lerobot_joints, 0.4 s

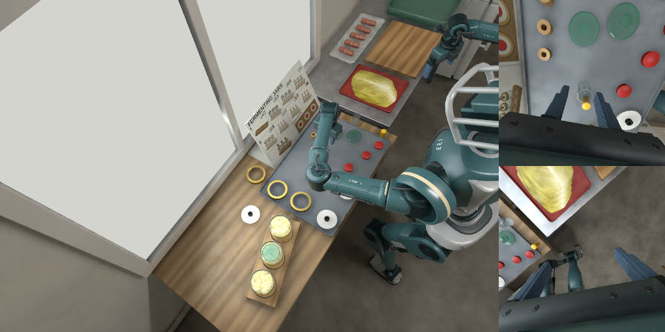R joints 100 73 -81 115 -79 105 -127, 379 -335 286, 0 0 -100, -17 -99 0, 110. L joints 80 31 -86 86 -98 88 -24, 512 141 119, 0 0 -100, -98 -21 0, 45. Torso joints 394. Base. Camera -50 750 1400, 47 -18 -87, -60 -78 -16
{"right_j1.pos": 99.9, "right_j2.pos": 73.2, "right_j3.pos": -81.0, "right_j4.pos": 115.2, "right_j5.pos": -79.3, "right_j6.pos": 105.3, "right_j7.pos": -126.5, "right_grip.pos": 100, "left_j1.pos": 79.8, "left_j2.pos": 31.3, "left_j3.pos": -86.2, "left_j4.pos": 85.5, "left_j5.pos": -98.2, "left_j6.pos": 87.7, "left_j7.pos": -24.0, "left_grip.pos": 41, "t1.pos": 393.5, "forward.pos": 0.0, "left.pos": 0.0, "turn_left.pos": 0.0}

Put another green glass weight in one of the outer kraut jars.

{"right_j1.pos": 99.9, "right_j2.pos": 73.2, "right_j3.pos": -81.0, "right_j4.pos": 115.3, "right_j5.pos": -79.3, "right_j6.pos": 105.2, "right_j7.pos": -126.5, "right_grip.pos": 100, "left_j1.pos": 77.0, "left_j2.pos": 14.6, "left_j3.pos": -88.0, "left_j4.pos": 67.2, "left_j5.pos": -101.2, "left_j6.pos": 83.6, "left_j7.pos": -25.0, "left_grip.pos": 41, "t1.pos": 393.6, "forward.pos": -0.1, "left.pos": 0.1, "turn_left.pos": 0.0}
